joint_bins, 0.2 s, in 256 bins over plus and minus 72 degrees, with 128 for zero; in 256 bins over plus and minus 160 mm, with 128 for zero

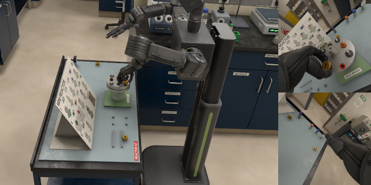R joints 94 99 -95 133 66 -60 39, 408 -371 209, 0 -1 -100, 100 1 0, 23, tips 46 87 62, 23 120 82, 4 125 90, -15 122 82, -33 103 72. L joints 115 19 -121 138 58 -77 131, 377 38 168, -2 -2 -100, -100 -9 2, 31, tips 12 -17 104, 20 -61 105, 5 -61 105, -8 -34 56, -18 -33 50. Torso joints 730. Base. Camera 452 1534 1146, -8 -82 -57, -100 4 8

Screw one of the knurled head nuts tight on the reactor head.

128 128 128 128 128 128 128 74 128 128 128 128 128 128 128 128 128 128 128 128 128 128 128 138 111 123 115 159 130 157 100 128 128 128 128 128 128 128 128 128 128 128 128 128 128 128 128 128 128 128
